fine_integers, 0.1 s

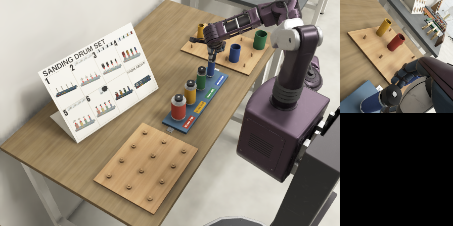R 506 -359 118, -1 1 -100, 38 -93 -1, 39, tips 13 13 105, 20 65 105, 5 65 105, -9 34 52, -19 34 46. Base. Camera -155 659 1107, 44 -50 -74, -75 -66 0
50575,-35864,11796,-30709,-5986,85,3917,1257,1302,10464,2014,6465,10504,540,6493,10543,-864,3417,5194,-1857,3364,4636,0,0,0

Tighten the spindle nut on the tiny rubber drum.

50381,-35814,11718,-28426,-12973,16,3879,1238,1308,10464,1943,6447,10509,541,6551,10536,-866,3429,5383,-1822,3301,4703,1,0,0
